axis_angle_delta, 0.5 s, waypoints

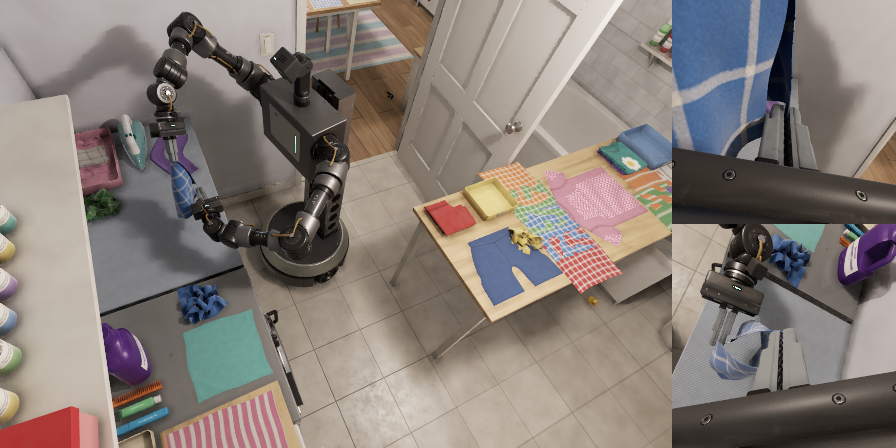R 584 -11 1234, 29 57 -77, 81 27 51, 2. L 534 -4 1025, -19 -98 -7, -98 19 0, 4. Base. Camera 796 997 2238, -41 -39 -83, -78 62 9

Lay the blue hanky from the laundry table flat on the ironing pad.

right position: 0.0 0.0 0.0; gripper: 0.3
left position: 0.0 0.0 0.0; rotation: 0.04 -0.99 0.15 0.1; gripper: 0.1
base: 0.0 0.0 0.0
